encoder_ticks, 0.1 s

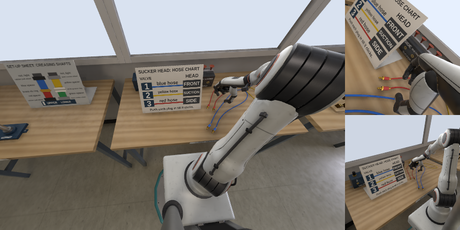R joints 43 15 109 26 67 -114, 514 -232 929, -6 7 -100, 87 49 -1, 28, tips 23 29 162, 24 96 157, 9 62 105, -14 57 93, -30 55 85. Torso joints 463. Base. Camera 12 148 1518, 56 -5 -83, -10 -100 0
2534,2217,3287,2341,2810,755,28,23,29,162,24,96,157,9,62,105,-14,57,93,-30,55,85,463,0,0,2048

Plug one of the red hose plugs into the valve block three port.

2541,2255,3287,2363,2801,692,21,24,37,155,25,93,157,9,62,105,-15,57,93,-30,55,85,463,0,0,2048
